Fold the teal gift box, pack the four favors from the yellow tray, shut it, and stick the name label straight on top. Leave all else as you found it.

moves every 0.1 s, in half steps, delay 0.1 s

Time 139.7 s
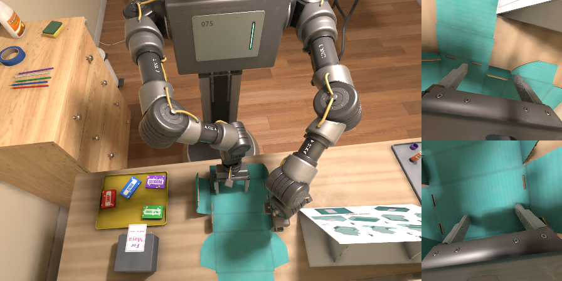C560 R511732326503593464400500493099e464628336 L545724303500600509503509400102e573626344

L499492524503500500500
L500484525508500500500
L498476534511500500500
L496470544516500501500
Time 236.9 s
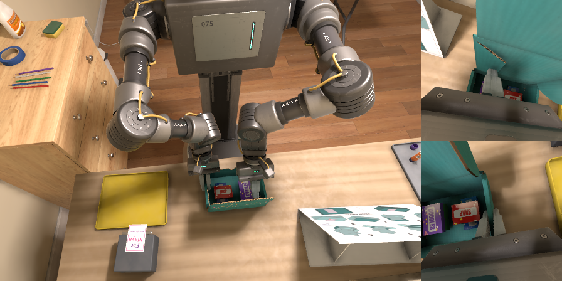C560 R487724326507584446401500488009e446625333 L529703313507582443401500488000e571609345

L496458564503484514500e473434513
L501440557509468528532e497416520
L502428544510456538500e529414522
R501496501 L502422530513450541520e550426524
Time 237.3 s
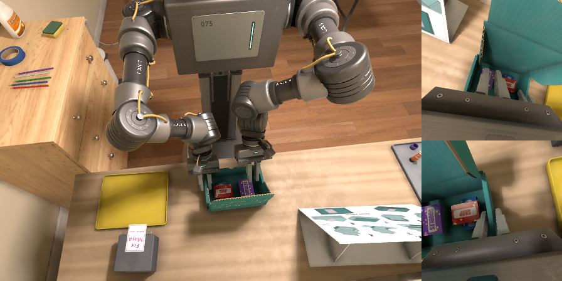C560 R486724326507584446401500487025e445626333 L527694325504583445403490477020e566596347

R501480504 L500424506516446541500e565444522
R499460507501500499500 L497428486517444539509
R494438511504504496500 L493432473519444538500
R487428516508510491515 L490434468520444537508
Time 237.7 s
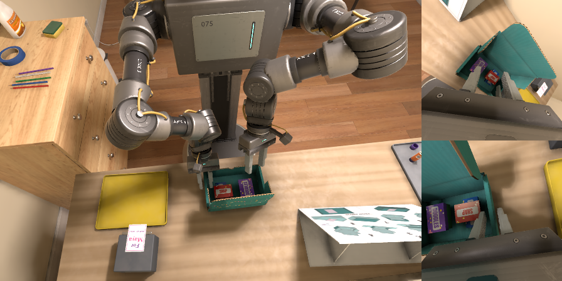C560 R487720327508584446401501487026e446622333 L527679327498589454425469442049e578584351

R480440517520524483500 L491438463520444537500
R475464517532538473523 L491446458517446537503
R475478514539546466500 L492462442517448534500
R473482510541550464511 L492478428520448531500
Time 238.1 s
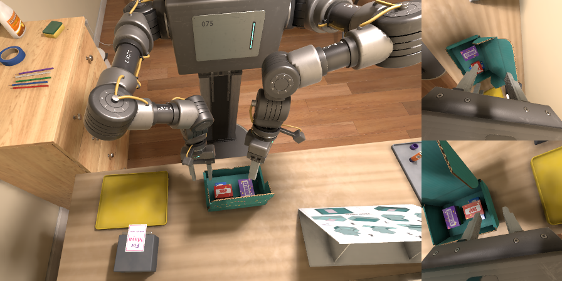C560 R483708331510589456401513504054e434611334 L525667320490593465463464415061e588581354

R477486503541550467500 L496494418520452525500e497524489
R483490497539552468509 L501500417517456522500
R486496492538554470500e421512526 L501504428514464520500
R489500486538554473510 L499504443510472515504
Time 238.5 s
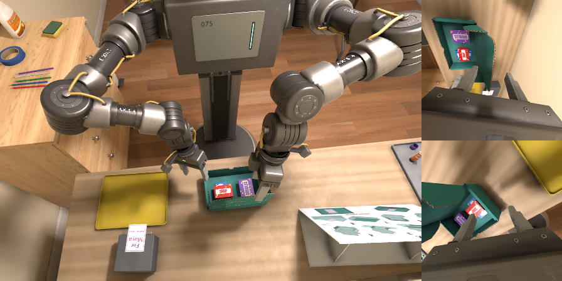C560 R479705332520595476415529544074e411612338 L524664304483595474501473404061e588586352

R490502482539554474500 L500504466506482508500
R491504480539554474509 L500502483501492504500
R494508480538556476500
R501510482537554477500 L500500500500500500497
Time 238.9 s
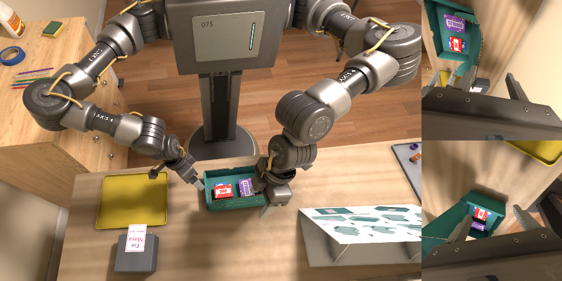C560 R476706328532594492445525580093e398616343 L524665296479595476517480404065e586590350

R520522480538552481503 L501498501500500500500
R535534478537546485500
R542540485525530491500
R537542494514514497500e534530485
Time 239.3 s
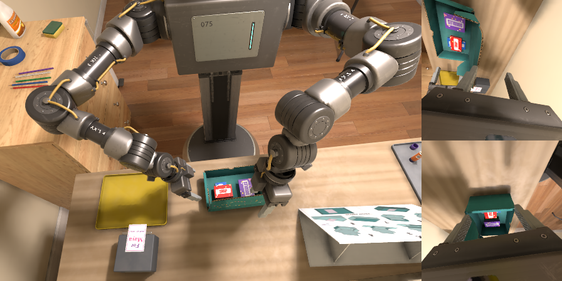C560 R480710324545589503481506598096e396625345 L524665296479595476517480404062e586590350

R524534498504504499500e524520490
R511526503e513514496 L499500501
R504520501
R503516500
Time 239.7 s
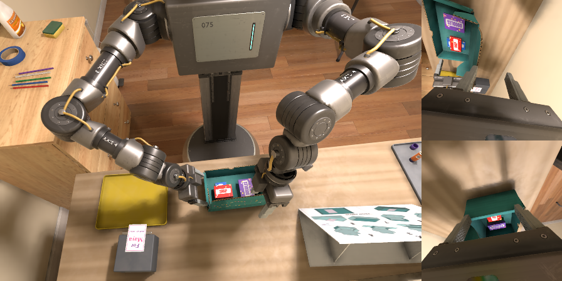C560 R485717323546588506488500599096e401630342 L524665295479595476517480404062e586590350

R500516500
hold
hold
hold
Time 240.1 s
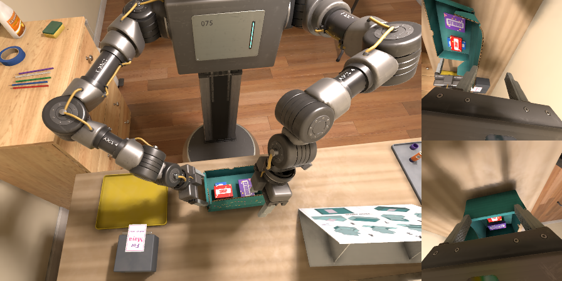C560 R485718323547588505488501599095e401631343 L524665296479595476517479404062e586590350

hold
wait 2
L503502494
hold
hold
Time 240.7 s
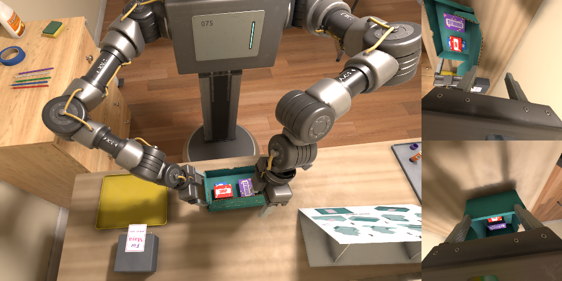C560 R485718323548588505488501599095e401631343 L524665296479595476517479404062e586590350

hold
L500514492500502500500
L498526487
L498530490
L499522496
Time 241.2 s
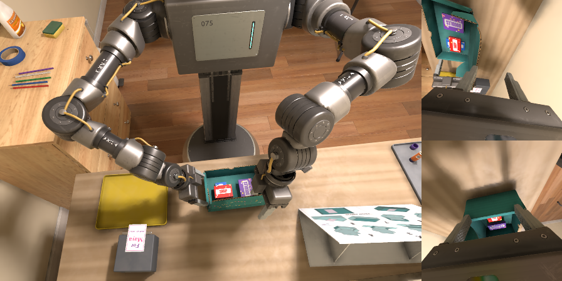C560 R485718323548588505488501599096e401631343 L524667295479595476516479404062e585592349

L500512508
L499506521
L497506525
L497508528
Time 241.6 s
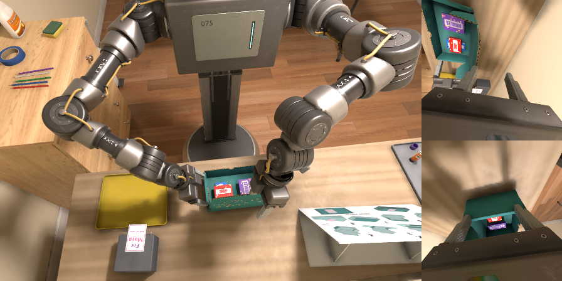C560 R485718323548588505488501599096e401631343 L524669297479595476516479404061e587593349

L498514531
L496518533
L496522535e510502501
L496524535
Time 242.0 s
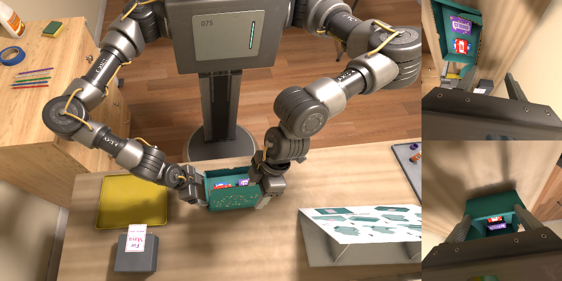C560 R485718323548588505488501599096e401631342 L523669303479595476516479404061e590593350

L496532535
L498540537500502500503
L499546535499502499503
L499552533499500499503
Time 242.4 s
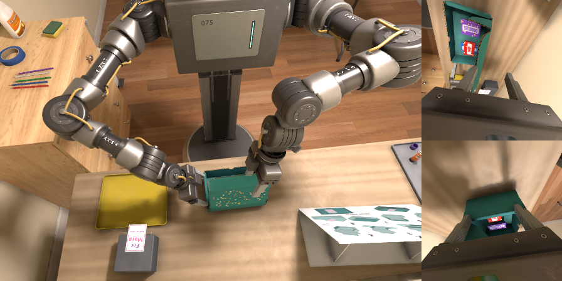C560 R485718323547588505488501599096e401631342 L522671312478595477516480403061e592593350

L500550525499500499495
L499548521499500499494
L500548517
L502546513
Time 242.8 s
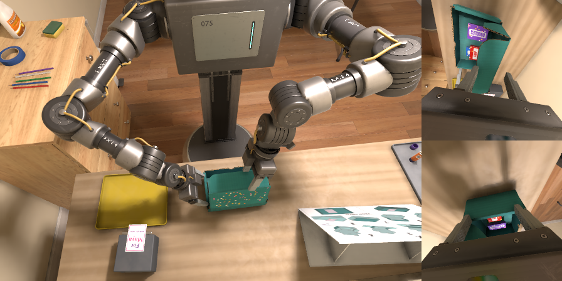C560 R485718323548588505488501599096e401631343 L521680318478595477516480403058e593598349

L501544507e497522494
L501540501e499518496
L501528499
L503514497501500499503
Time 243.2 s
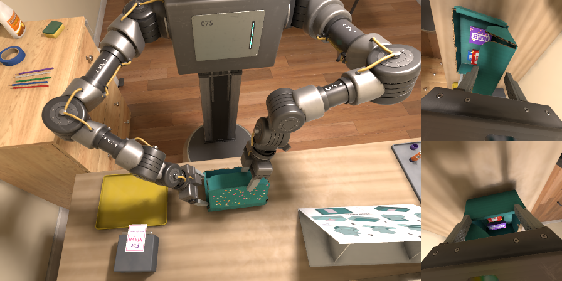C560 R485718323548588505488501599096e401631343 L521689321479595476516479403058e593603348

L503506497501500499503
L503504497500500500489
hold
hold
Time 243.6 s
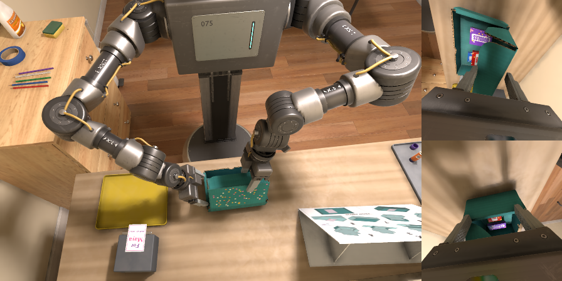C560 R485718323548588505488501599096e401631343 L521690321479595477516480403058e592604348

hold
hold
hold
L501508501499500499497
L500512506499500499495
